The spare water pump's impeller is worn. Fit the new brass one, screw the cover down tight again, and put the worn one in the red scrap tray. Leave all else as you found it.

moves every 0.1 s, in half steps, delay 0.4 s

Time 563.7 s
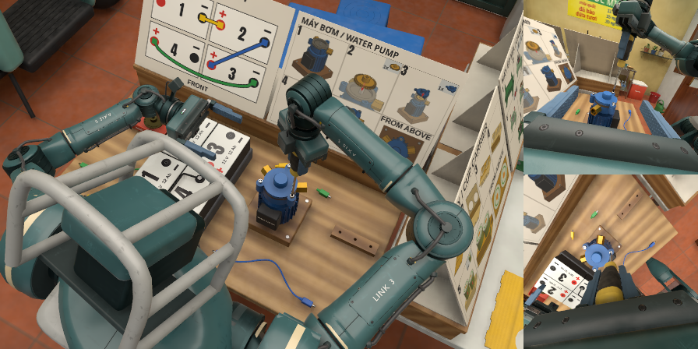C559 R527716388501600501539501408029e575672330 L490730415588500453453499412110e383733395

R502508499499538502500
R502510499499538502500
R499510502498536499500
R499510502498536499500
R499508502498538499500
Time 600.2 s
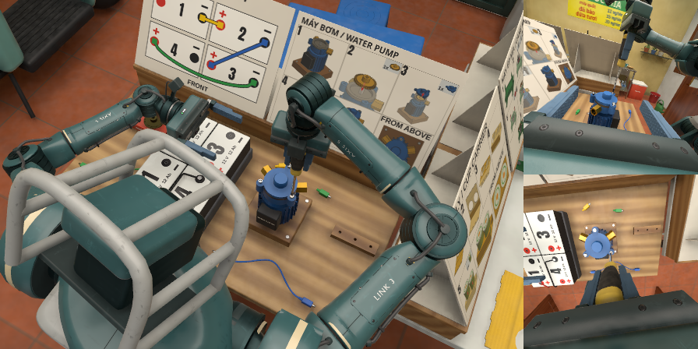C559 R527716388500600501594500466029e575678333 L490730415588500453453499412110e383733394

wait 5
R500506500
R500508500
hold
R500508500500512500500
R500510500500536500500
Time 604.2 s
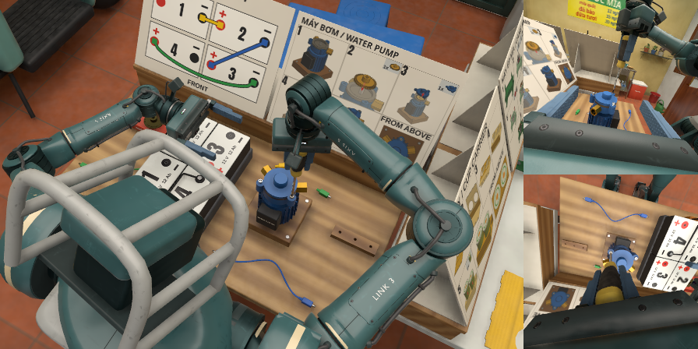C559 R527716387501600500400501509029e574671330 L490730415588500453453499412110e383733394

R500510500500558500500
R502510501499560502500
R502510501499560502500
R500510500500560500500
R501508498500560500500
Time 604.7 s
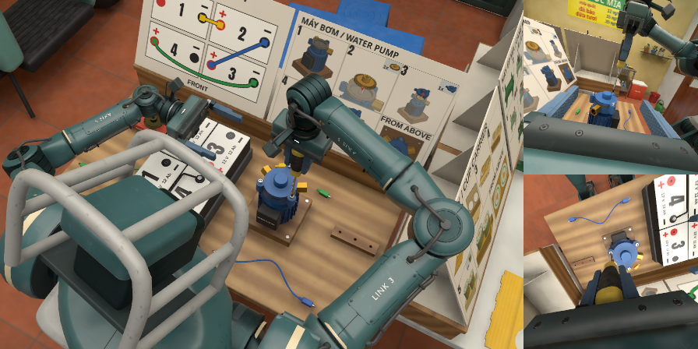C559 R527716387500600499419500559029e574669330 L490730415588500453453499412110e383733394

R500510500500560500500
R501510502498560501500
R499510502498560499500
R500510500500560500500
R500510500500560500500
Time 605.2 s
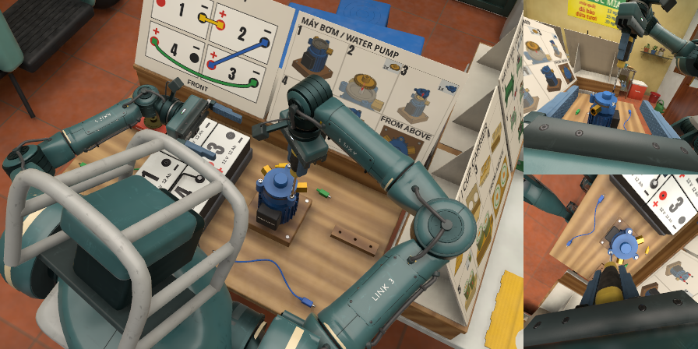C559 R527716387499600500466499594029e574667328 L490730415588500453453499412110e383733394

R502508501499560502500
R502510501499560502500
R501504498500546500500
R501498498500518500500
R500498500498498499500
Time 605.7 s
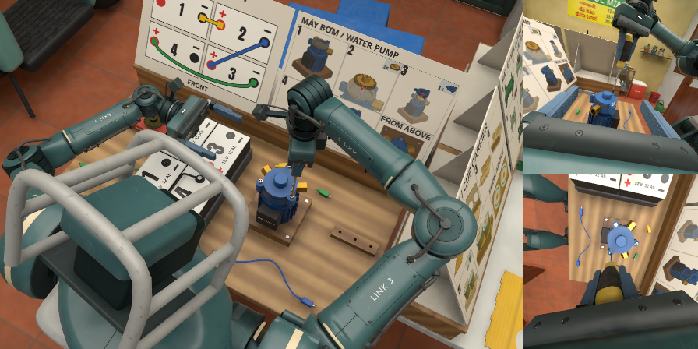C559 R527716387499600501515500599029e573665328 L490730415588500453453499412110e383733394

R500498500498492499500
R501498498500492500500
R502496499
R502494501
hold
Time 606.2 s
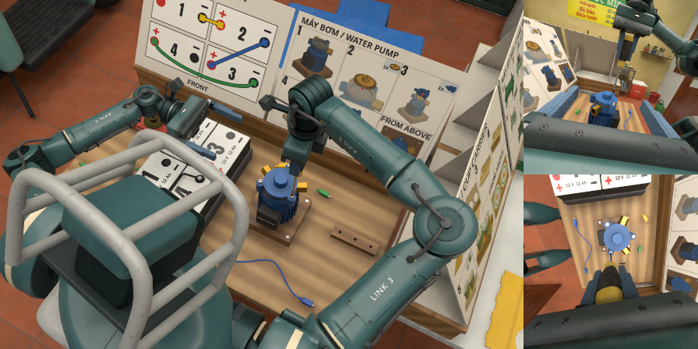C559 R527716387499600501536500593029e573663327 L490730415588500453453499412110e383733394

R498496499
hold
R500498500
hold
hold
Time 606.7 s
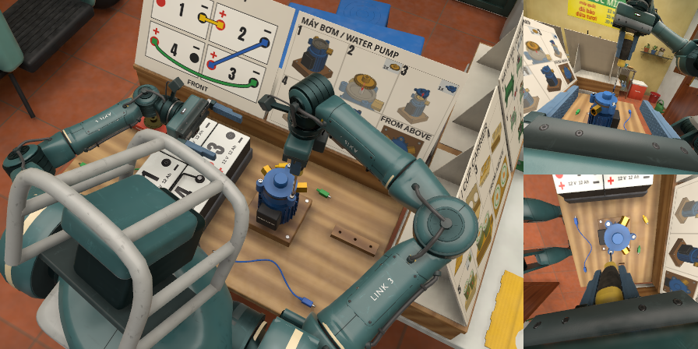C559 R527715387499600501534500594029e573663327 L490730415588500453453499412110e383733394

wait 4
R500500500500480500500
R500500500500444500500
R500500500500418500500
R500500500500408500500
R498500499501408498500
R499500498501408498500
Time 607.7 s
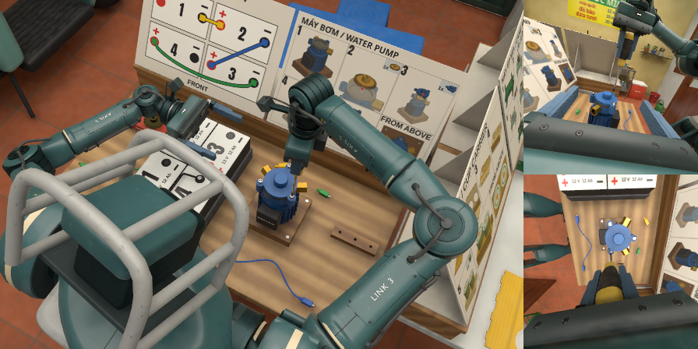C559 R527715387499600501523500597029e573663327 L490730415588500453453499412110e383733394

R501500498500408500500
R502500501500408500500
R502500501500408500500
R500500500500408500500
R500500500500408500500
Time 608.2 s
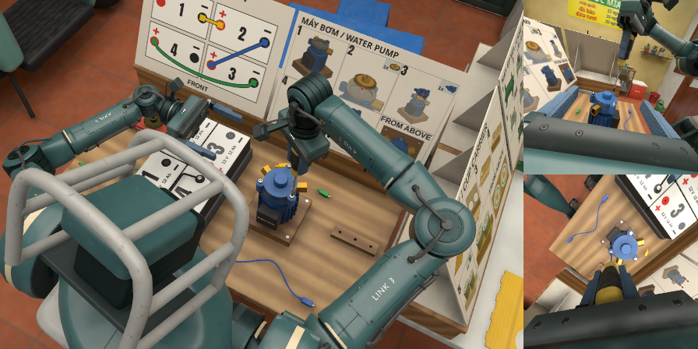C559 R527715387499600500443500582029e574668329 L490730415588500453453499412110e383733394

R500500500500406500500e499506504
R498500499501408498500
R498498499501408498500
R500498500500408500500
R500500500500408500500
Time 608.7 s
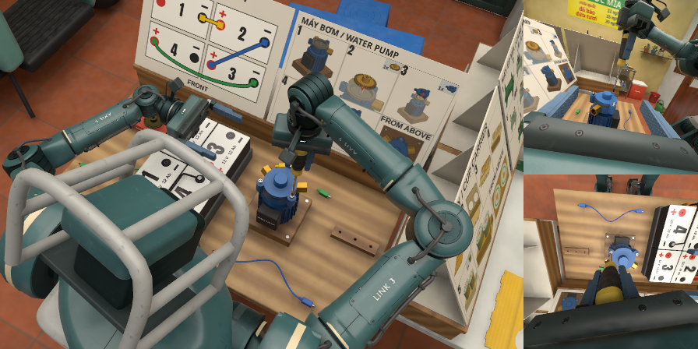C559 R527715387500600499401500511029e575672331 L490730415588500453453499412110e383733394

R502500501500408500500
R500500500500406500500
R500500500500408500500e499502502
R502500501500408500500e499486496
R502498501500406500500
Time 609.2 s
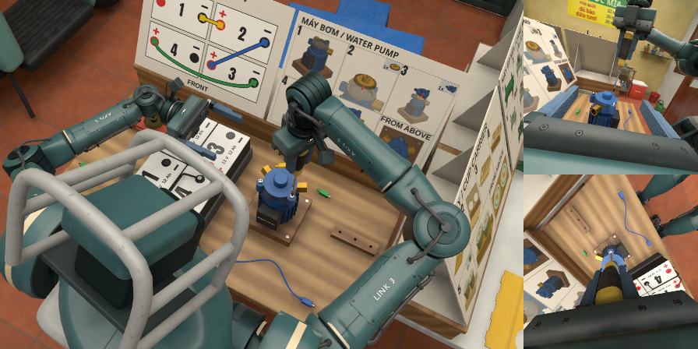C559 R527715387501600500426501433029e575675332 L490730415588500453453499412110e383733394

R500500500500406500500
R500500500500408500500
R498500499501408498500
R498500499501408498500e500498500
R499500502498408499500e499482496
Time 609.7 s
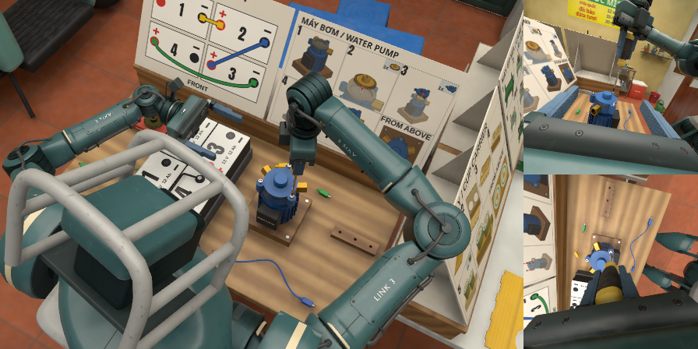C559 R527715387501600501503501400029e575675331 L490730415588500453453499412110e383733394

R499498502498408499500
R500498500500408500500
R500500500500428500500
R502500501500464500500
hold
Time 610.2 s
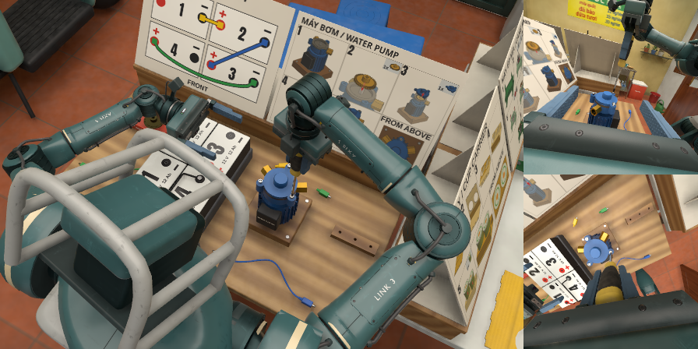C559 R527715388501600501577500436029e575676332 L490730415588500453453499412110e383733394

hold
R500500500500500500500
hold
hold
hold
R498500499
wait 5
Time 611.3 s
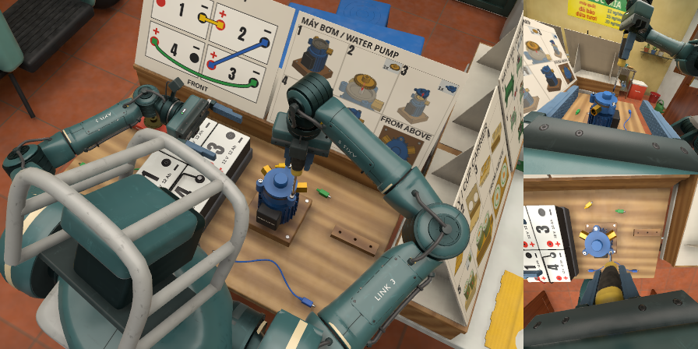C559 R527715387500600501596500473029e575677332 L490730415588500453453499412110e383733394

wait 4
R500502500
R499506502
R499506502
R500506500
R500506500
hold
R502506501
hold
hold
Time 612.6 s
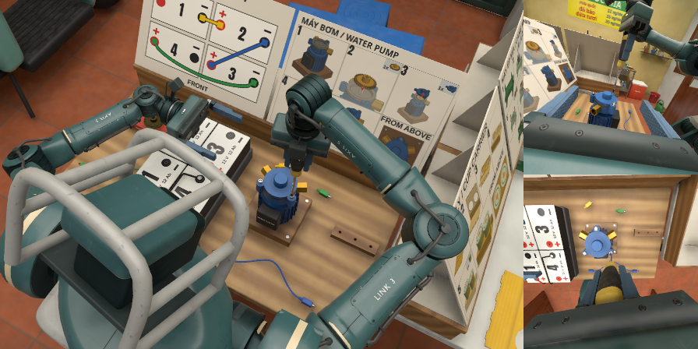C559 R527716388500600501596500473029e575677332 L490730415588500453453499412110e383733394

hold
R500504500
R500506500
hold
R500508500
hold
R500510500500512500500
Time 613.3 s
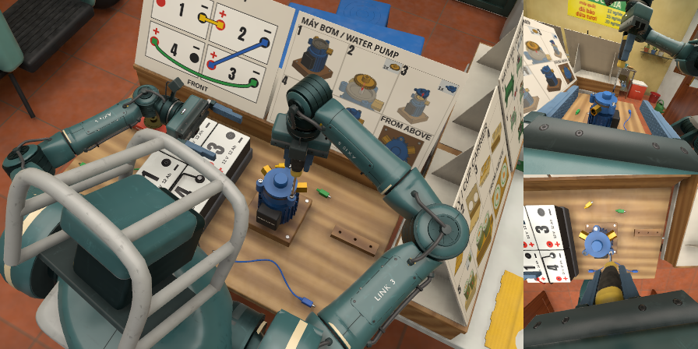C559 R527716388500600502596500473029e575678332 L490730415588500453453499412110e383733394

R500510500500536500500
R500508500500552500500
R500508500500558500500
R500508500500560500500
R502508501499560502500
R502508501499560502500
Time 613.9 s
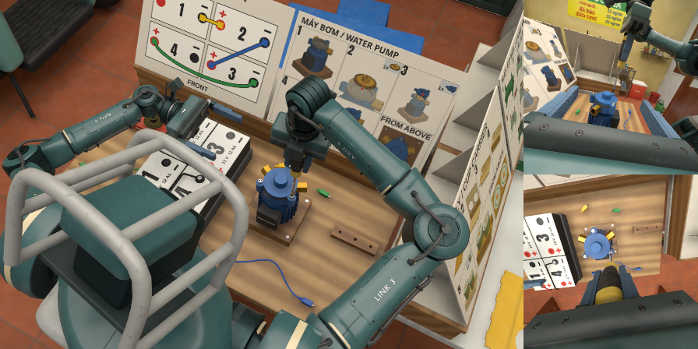C559 R527716388501600502588500452029e575677332 L490730415588500453453499412110e383733394

R500510500500560500500
R500510500500560500500
R500508500500558500500
R502508501499560502500
R502508501499560502500
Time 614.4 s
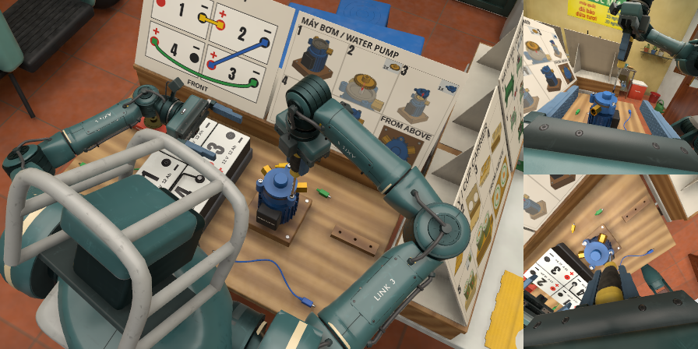C559 R527716388501600501555501417029e575676332 L490730415588500453453499412110e383733394

R500510500500560500500
R500510500500560500500
R500508500500560500500
R502508501499560502500
R500508500500560500500
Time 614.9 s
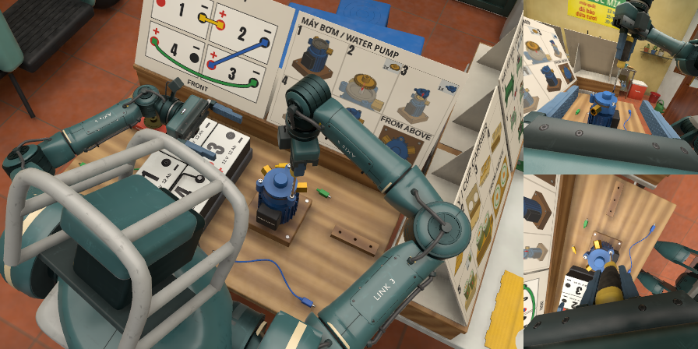C559 R527716388501600501499501400029e575674331 L490730415588500453453499412110e383733394

R500510500500560500500
R500510500500560500500
R502508501499560502500
R502508501499560502500
R500510500500560500500
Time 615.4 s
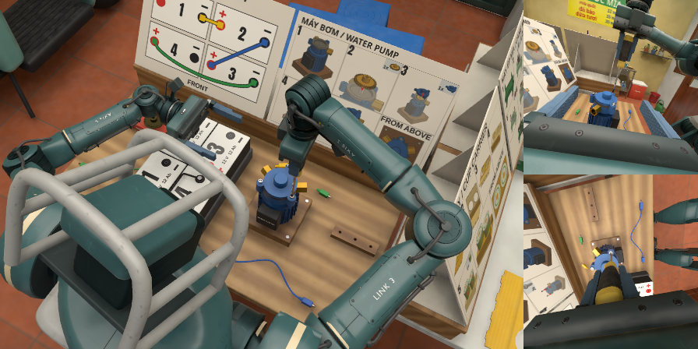C559 R527716388502600500452501412029e575673331 L490730415588500453453499412110e383733394

R501510498500558500500
R500508500500558500500
R503508503498560501500
R499510502498560499500
R501510498500560500500
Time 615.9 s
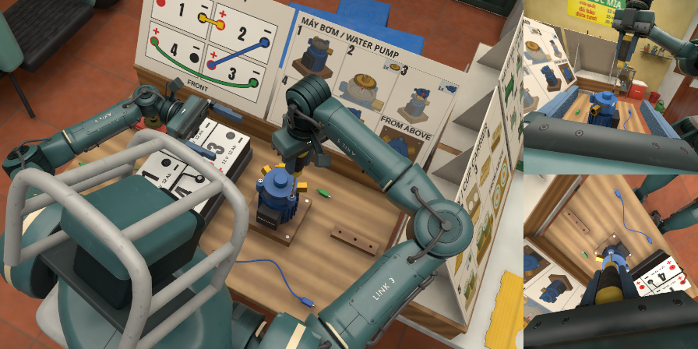C559 R527716387501600500413501450029e574671331 L490730415588500453453499412110e383733394

R502508501500560500500
R504508501499560502500
R501510498500560500500
R498510499501560498500
R499510502498560499500
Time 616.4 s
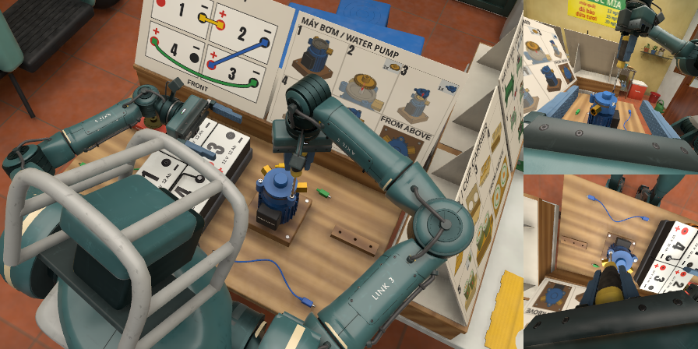C559 R527716387500600499400500507029e574669330 L490730415588500453453499412110e383733394

R503508503498560501500
R500508500500560500500
R502510501500560500500
R500510500500560500500
R500508500500560500500
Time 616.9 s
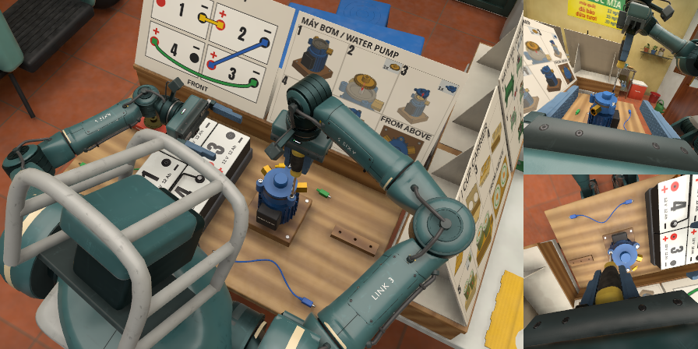C559 R527716387499600499418500558029e574667329 L490730415588500453453499412110e383733394

R500508500500560500500
R500510500500558500500
R500510500500560500500
R504510499499560502500
R504508499499560502500
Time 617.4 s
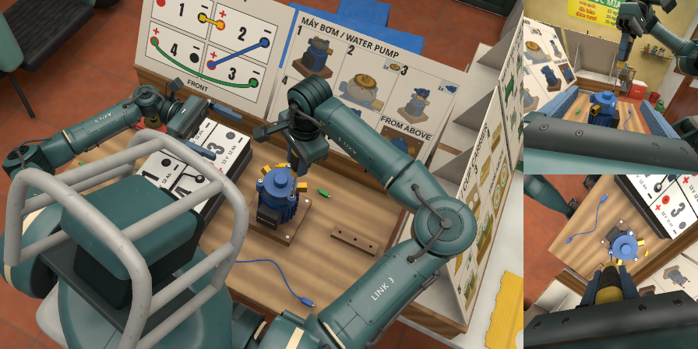C559 R527716387499600500455500589029e574666328 L490730415588500453453499412110e383733394

R499510502498560499500
R500510500498560499500
R499504502498544499500
R501498498500518500500
R501496498500498500500
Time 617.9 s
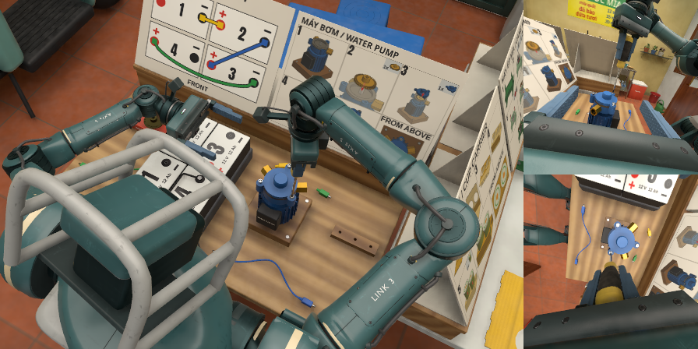C559 R527716387498600501508499600029e574663327 L490730415588500453453499412110e383733394

R501496498500492500500
R499498502498492499500
R499498502
R500496500
R500494500
